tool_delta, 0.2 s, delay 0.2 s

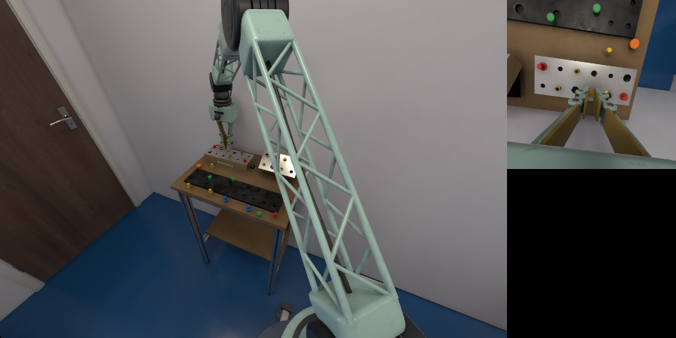R -150 555 894, 0 100 0, -91 0 40, 12. Base. Head -21 39. Camera 1523, 0 63 78, 100 0 0

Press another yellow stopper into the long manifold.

R500500507500500500499 E500500
